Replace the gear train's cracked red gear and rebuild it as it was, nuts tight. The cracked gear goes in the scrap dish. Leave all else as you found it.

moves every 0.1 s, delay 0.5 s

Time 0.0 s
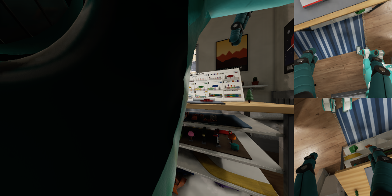C499 R562465293500600500437500577126t500425646i512574647m488574647e600441238 L481455368500600500563500423126t500575645i512426647m488426647e428421321 E551500

hold
R500498500 L500498500
R499493500e499493499 L499493500e497499505
R499487499e498487498 L499487499e495496507
R499482499e497481497 L499482499e496491507
R500478500e496479497 L500478500500500500500e498488507
R500473500e494475498 L500473500e500484506
R500474500500500499500e495476498 L500475500e500483504
R500476500e496477498 L500477500e500483503
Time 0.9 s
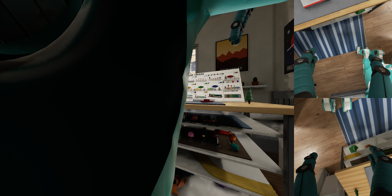C499 R562465293500600500437500577126t500425646i512574647m488574647e599440238 L481455368500600500563500423126t500575645i512426647m488426647e427423323 E551500

R500478500e497479497 L500478500e500483503
R500479500e497479497 L500478500e500482502
R500479500e497479497 L500479500e499482501
R500478500501500500500e497479497 L500479500501500499500e499481501
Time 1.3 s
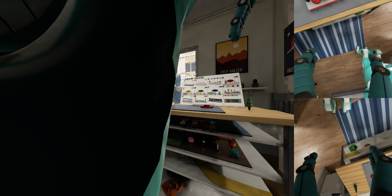C499 R562463293501600500437500577126t500425646i512574647m488574647e597439237 L480453368500600500563500423126t500575645i512426647m488426647e427425325 E551500

R500480500e498480497 L500480500e499482501
R500480500e497480498 L501480500e500481501
R500479500e496479498 L500479500e501479500
R500479500e496479498 L500479500e501479500
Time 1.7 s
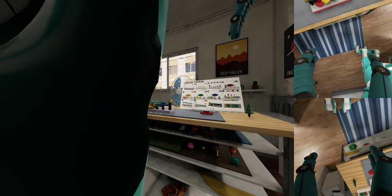C499 R561462292501600500437500577126t500425646i512574647m488574647e594438235 L480452367500600500563500423126t500575645i512426647m488426647e427426326 E551500

R500481500e496480498 L500481500e500480500
R500480500e496480498 L500481500e500479500
R500480500e496480498 L500480500e500477499
R500482500e496481498 L500481500500500500500e500477499
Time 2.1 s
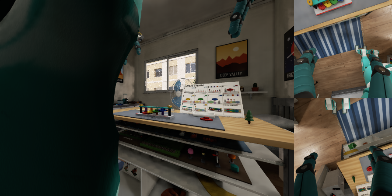C499 R560461292501600501437500577126t500425646i512574647m488574647e592438234 L479451367501600501563500423126t500575645i512426647m488426647e426427325 E551500

R501487501e497483497 L501486501e499478499
R501494501499500501500e498488498 L501493501499500501500e499484500
R501500501e500497499 L501499501
L501502501
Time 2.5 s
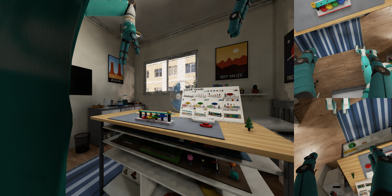C499 R559462291501600501437500577126t500425646i512574647m488574647e590439232 L478452366501600501563500423126t500575645i512426647m488426647e425427324 E551500

hold
hold
hold
L500499500 E473500
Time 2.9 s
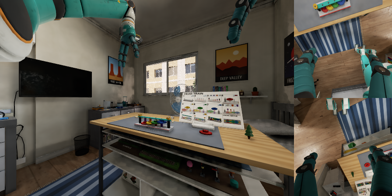C499 R559467291500600500437500577126t500425646i512574647m488574647e588442231 L478456366500600500563500423126t500575645i512426647m488426647e424428323 E551500

hold
hold
hold
hold
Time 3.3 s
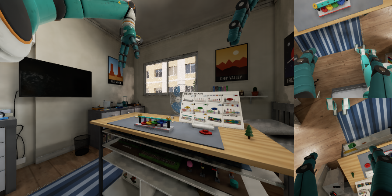C499 R559466291500600500437500577126t500425646i512574647m488574647e588442231 L478456366500600500563500423126t500575645i512426647m488426647e424428324 E551500

hold
hold
B501502501
B504505502
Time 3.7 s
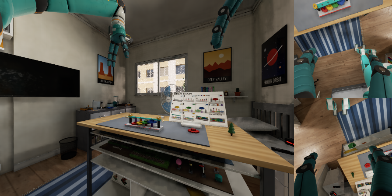C499 R553466296500600500430500571126t500425646i512574647m488574647e588441239 L465456363500600500570500429126t500575645i512426647m488426647e416428316 E546500

B507508504
B509512505
B512515507
B514518508
R500500501 B516521510
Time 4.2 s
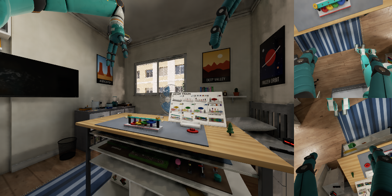C499 R553466296500600500430500571126t500425646i512574647m488574647e588441239 L465456363500600500570500429126t500575645i512426647m488426647e415428316 E546500

B519523511
B521526512
B522529513
B524531514
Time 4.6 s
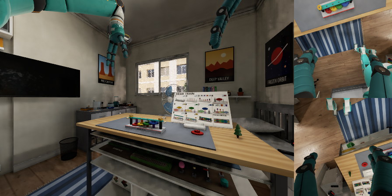C499 R553466296500600500430500571126t500425646i512574647m488574647e588441239 L465456363500600500570500429126t500575645i512426647m488426647e415428316 E546500

B526533515
B527535516
B528536517
B529537517
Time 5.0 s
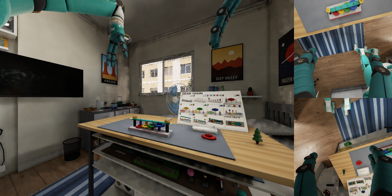C499 R553466296500600500430500571126t500425646i512574647m488574647e588441239 L465456363500600500570500429126t500575645i512426647m488426647e415428316 E546500

B530538517
B530539518
B531540518
B531540518
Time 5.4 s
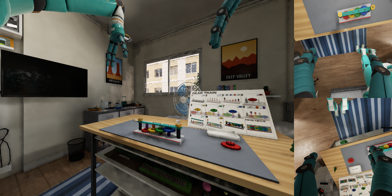C499 R553466296500600500430500571126t500425646i512574647m488574647e588441239 L465456363500600500570500429126t500575645i512426647m488426647e415428316 E546500

B531540518
B530540518
B530539518
B529538518
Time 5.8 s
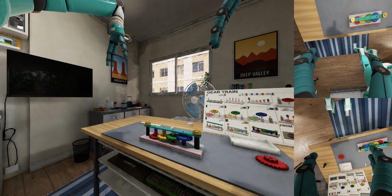C499 R553466296500600500430500571126t500425646i512574647m488574647e588441239 L465456363500600500570500429126t500575645i512426647m488426647e415428316 E546500

B528536517
B527535516
B526533515
B525531514
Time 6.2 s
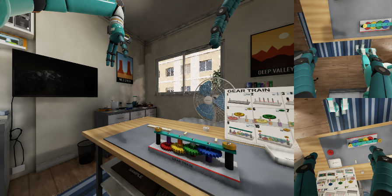C499 R553466296500600500430500571126t500425646i512574647m488574647e588441239 L465456363500600500570500429126t500575645i512426647m488426647e415428316 E546500

B523529513
B521527512
B519524511
B517521510
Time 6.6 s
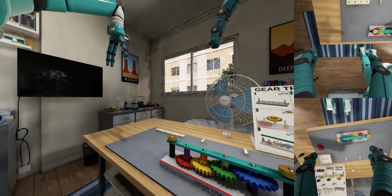C499 R553466296500600500430500571126t500425646i512574647m488574647e588441239 L465456363500600500570500429126t500575645i512426647m488426647e415428316 E546500

B514518509
B512516507
B510513506
B507509504
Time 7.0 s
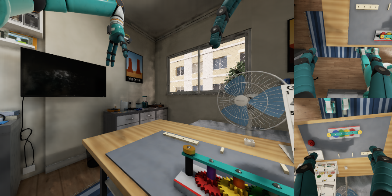C499 R553466296500600500430500571126t500425646i512574647m488574647e588441239 L465456363500600500570500429126t500575645i512426647m488426647e415428316 E546500

B504505503
hold
hold
hold
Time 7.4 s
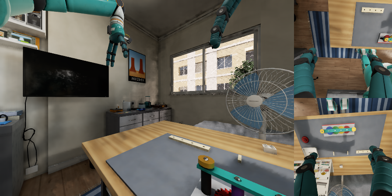C499 R553466296500600500430500571126t500425646i512574647m488574647e588441239 L465456363500600500570500429126t500575645i512426647m488426647e415428316 E546500

hold
hold
E493504
E471516
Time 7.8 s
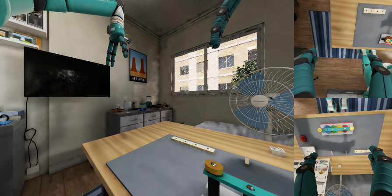C499 R553466296500600500430500571126t500425646i512574647m488574647e588441239 L465456363500600500570500429126t500575645i512426647m488426647e415428316 E546500

E439534
E406553
E382566
E374571
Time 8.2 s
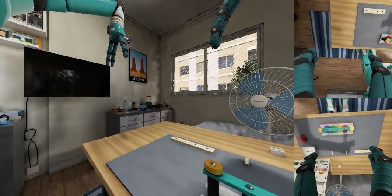C500 R553466296500600500429500571126t500425646i512574647m488574647e588441239 L464456363500600500571500429126t500575645i512426647m488426647e415428315 E546500

E384565
E410551
E446531
hold
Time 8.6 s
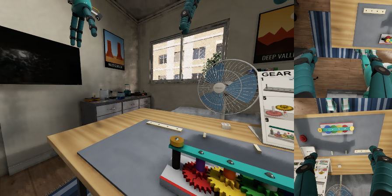C510 R528462308500600500410500544126t500425646i512574647m488574647e579437266 L423452343500600500590500456126t500575645i512426647m488426647e391423282 E526511

hold
hold
hold
hold
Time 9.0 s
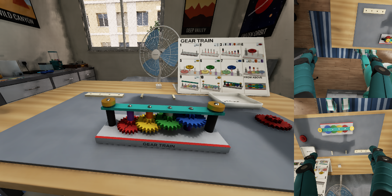C524 R492457312500600500400500503126t500425646i512574647m488574647e556432295 L382446300500600500600500497126t500575645i512426647m488426647e379418232 E502525

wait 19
R502503499500503500500t500505500i500495500m500495500 L501504500500503500500t500495500i500505500m500505500
R504506498500508500500t500512500i500488500m500488500e509497499 L502509499500507500500t500488500i500512500m500512500e497503496
R508511497500514500500e517491497 L503517498500513500500t500488500i500512500m500512500e496503492
R512515496500521500500t500510499i500490499m500490499e524487494 L505524495500518500500t500490500i500511500m500511500e495504489
R517521495500529500500t500507500i500489500m500489500e530486492 L507535493500525500500t500493500i500511500m500511500e493507485
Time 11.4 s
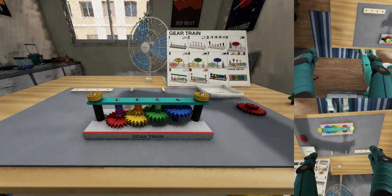C525 R489456312500600500400500500126t500425646i512574647m488574647e554431297 L380446297500600500600500500126t500575645i512426647m488426647e379418228 E500526

R521525494500536500500t500506500i500489500m500489500e532492494 L509543491500531500500t500495500i500511500m500511500e490512484
R522528494500540501500t500505500i500488500m500488500e530501497 L512546491500534500500t500495500i500511500m500511500e490513486
R520532494499542501500t500506499i500489498m500489498e528506498 L516548493500535500500t500494499i500511498m500511498
R520533494499543500500t500507500i500488494m500488494 L521546495500535500500t500493499i500511494m500511494
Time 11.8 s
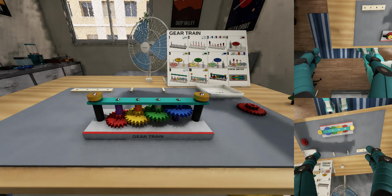C525 R492460311500600501401500515109t500436646i512562647m488562647e561428295 L381452296500600500599500486109t500564646i512438647m488438647e377419225 E500526

R521532493500542500500t500508500i500488488m500488488 L527542497500535499500t500492500i500512489m500512489
R523533492500542500500t500509499i500487486m500487486 L534537499500534499500t500491499i500513486m500513486
R524533492500543500500t500509495i500489489m500489489 L540533501500532500500t500491495i500511489m500511489
R523532492500543500500t500509492i500497495m500497495 L545529503500530500500t500491492i500504494m500504494
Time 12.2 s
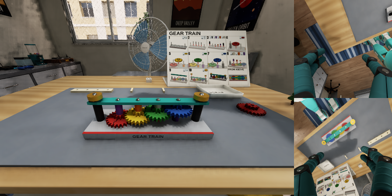C525 R500471309500600501424499565088t500444646i512549647m488549647e574427294 L386470293500600500582500443089t500557646i512450647m488450647e373424219 E500526

R521531491500542501500t500510488i500497498m500497498 L549526503500528500500t500491489i500503498m500503498
R520531490500542501500t500512488 L554522504500525499500t500488488e490559558
R520530491499541500500t500511493i500497499m500497499 L557517505500523499500t500488493i500503499m500503499e501564568
R522530492499540500500t500497502i500499500m500499500 L558515505500522500500t500502501i500501500m500501500e516555571
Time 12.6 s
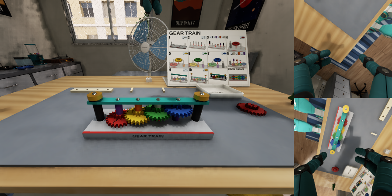C525 R510486305500600500477500597062t500453645i512533634m488533634e585430292 L398488292500600500543500410063t500547645i512467634m488467634e369430224 E500526

R523529493500539500500t500498499 L558516506500522500500t500502499i500501500m500501500e528539567
R518523494500533500500t500500498 L558516506500522500500t500501498e532521558
R513519494500526500500t500504496 L558517505499522500500t500496497e537509553
R508512497500518500500t500504498 L556515505500522499500e540508547
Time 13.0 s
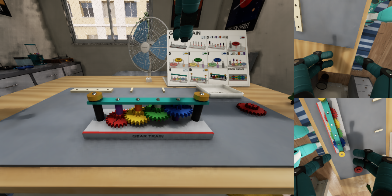C525 R519499301500600501539499592044t500467632i512529630m488529630e594433289 L421498293500600500503500400045t500533632i512471631m488471631e366453248 E500526

R505508498500511500500t500507498i500493498m500493498 L553514504500521499500t500494498i500506498m500506498e541506541
R502504499500505500500t500502500i500499500m500499500 L546512503500518499500t500498499i500500501m500499500e537501532
R500501499500502500500i500501500m500501500 L538511503500514500500i500499500m500499500e533502525
Rt500498501i500503501m500503501 L526508502500510500500t500501501i500497501
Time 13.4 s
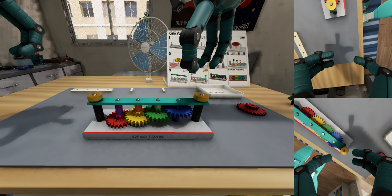C525 R527511299500600500580500560043t500468630i512528630m488528630e600436287 L446505295500600500470500405043t500532630i512472630m488472630e380465274 E500526

R500500500 L516505501500506499500
L507502500
L502501500501501499500
hold
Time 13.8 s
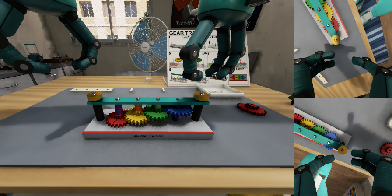C525 R529514298500600500588500548035t500473629i512525630m488525630e601437287 L467511297500600500444499417037t500528629i512475630m488474630e396466289 E500526

L499500500500500500500
hold
R500502500500502500500 L500501500500503500500
R500504500500506500500 L500503499500508500500
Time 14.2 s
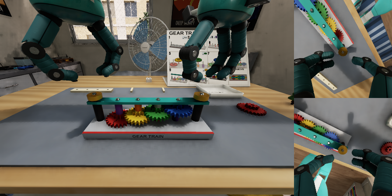C525 R529514298500600500588500547039t500471630i512527630m488527630e601437287 L473513298500600500438500422039t500529630i512472631m488473630e400468292 E500526

R500507500500512500500 L499506500500517500500
R500509500500517500500 L499508501500524500500
R501513500500516500500 L500510501500529500500
R501516500500512500500 L500510500500531500500
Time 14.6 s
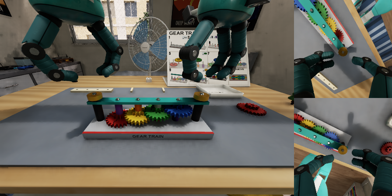C525 R529514298500600500589500546039t500471630i512527630m488527630e601437287 L473513298500600500436500423039t500529630i512472631m488472630e400468292 E500526

R500514500500507500500 L500511501500526500500
R499510501t500505500i500497500m500497500 L500513501500519500500
R499506501t500507500i500495500m500495500 L500512501500511500500
R500504500 L501510500t500495500i500503500m500503501
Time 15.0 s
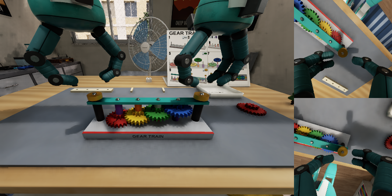C525 R530518298500600500596500527039t500471630i512527630m488527630e601439288 L473516298500600500415500448039t500529630i512472631m488472630e400470291 E500526

Ri500495500m500495500 L501507499t500494500i500505500m500505501
Ri500495500m500495500 L501505499i500505500m500505500
Rt500496500i500495500m500495500 Li500505500m500505500
Ri500495500m500495500 Lt500498500i500505500m500505500
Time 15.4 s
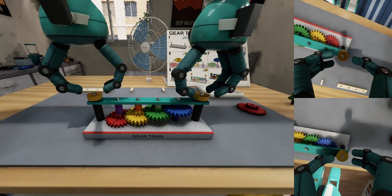C525 R529523298500600500598500521033t500475630i512525630m488525630e600441289 L473521298500600500403500476039t500529630i512472631m488472630e399474291 E500526

Ri500495500m500495500 Li500505500m500505500
Ri500495500m500495500 Lt500503500i500505500m500505500
Ri500495500m500495500 Li500505500m500505500
Rt500504500i500499500m500499500 L500500500i500505500m500505500
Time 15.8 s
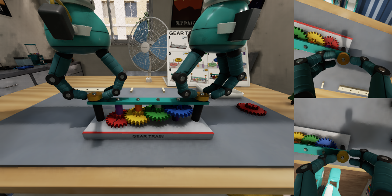C525 R529523298500600500598500521025t500477630i512520630m488520630e600441289 L473524298500600500403500476029t500523630i512477631m488477631e400475291 E500526

Rt500506499i500498499m500499499 Li500505500m500505500
Rt500509497i500497498m500497498 Li500505500m500500499
Rt500509496i500494497m500495497 Lt500495499i500501499m500502499
Rm500494497 Lt500492497i500503497m500504497
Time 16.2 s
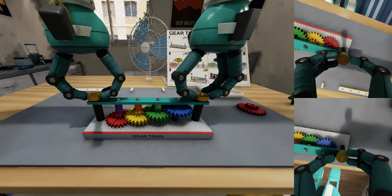C525 R530523298500600500598500521024t500473630i512515631m488515631e600441289 L473524298500600500403500476025t500525630i512483631m488483631e400475291 E500526

R500500500500487500500t500508497i500492497m500492497 L498500500500487500500t500489496i500505496m500507497
R499500501500464500500i500492496 L498500499500463500500t500493497m500506497
R499500501500447500500t500506498i500494497m500494497e500502501 L498500499500446500500t500493497i500506497m500507497e499498499
R499501501500441500500i500493497 L499500499500441500500i500507497m500508496
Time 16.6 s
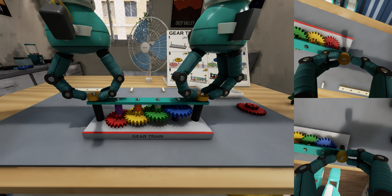C525 R529523298500600500598500521020t500478629i512515631m488515631e600441289 L474523298500600500403500476023t500525630i512486631m488484631e400475291 E500526

R498501500500440500500t500507497m500493496 L499500498499440500500
R498501500500440500500t500508496i500492496e501502501 L499500497499440500500
R498501499500440500500 L499500497499440500500
R498501499500441500500 L499500497500440500500
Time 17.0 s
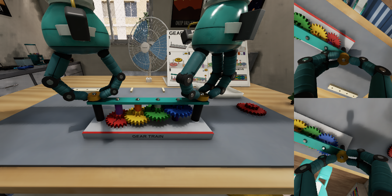C525 R529523298500600500578500562020t500478629i512515631m488515631e600442289 L473524298500600500424500435020t500522629i512485631m488484631e399475291 E500526

R498501498500441500500 L500500496499440500500
R498501498500440500500e500501501 L500500496499440500500
R498501498500440500500 L501500495499440500500
R498501498500441500500 L501500495499440500500
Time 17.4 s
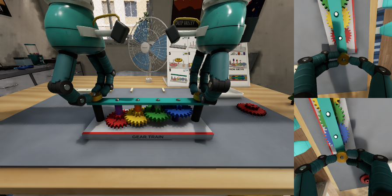C525 R529523298500600500490500600020t500478629i512515631m488515631e600444289 L473524298501600500513500401020t500521629i512485631m488484631e399476290 E500526

R499501498500441500500 L502500496499441500500e501500501
R500501498500440500500 L502500496499441500500e502499501
R500501498500440500500 L502500497500440500500
R500501499500441500500e501501500 L503501497500440500500
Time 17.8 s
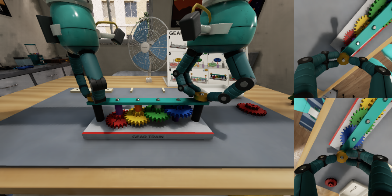C525 R529523298500600500423500564020t500478629i512515631m488514630e600445290 L473523298500600500579500439020t500521629i512484631m488483631e399477290 E500526

R501501499500441500500 L503501497500440499500
R501501499500440499500 L503501498500441499500e500494501
R501501499500440499500 L503501498499441500500e500489502
R501501500500441500500 L503501499499440500500
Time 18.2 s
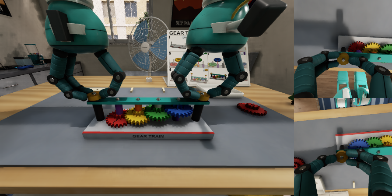C525 R529523297500600500402500481020t500477629i512515631m488514630e601447290 L473523298500600500598500522020t500521629i512484631m488484631e400477291 E500526

R501501500500441500500e501502500 L503501500500440499500
R501501500500440500500 L502501500501440499500
R501501501500440500500 L502501501500440500500
R501501501500441500500e502500499 L501500501500440500500
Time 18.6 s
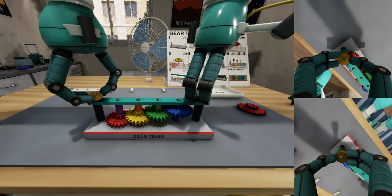C525 R529523297500600500453500412020t500477629i512515631m488514630e601448290 L473524297499600500545500589020t500522629i512485631m488484631e400475291 E500526

R501501501500441500500 L500500501500440500500
R500501501500440500500 L500500501500440500500
R500500501500453500500t500504498i500496498m500496498 L500500501500453501500t500497499i500503499m500504498
R500500500500477500500t500499500i500499500m500499500 L499499501500477500500t500501500i500500499m500501500
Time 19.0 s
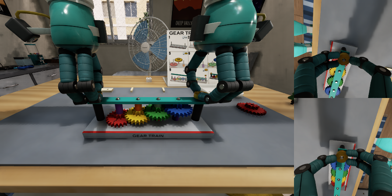C525 R529523297500600500538500408020t500477629i512515631m488514630e602449290 L473523297500600500459500591020t500522629i512485631m488484630e400476291 E500526

R499500500500508500500t500498500i500501500m500502500 L499499500500507500500t500502500i500498500m500498500
R499499500500537500500t500497500i500503500m500503500e498495500 L500499499500536500500t500503500i500497500m500497500e500495501
R499499499500553500500t500496500i500505500m500504500 L501500499500554500500t500504500i500496500m500496500
R499500499500558500500t500493500i500511500m500511500 L501500499500559500500t500507500i500490500m500491500
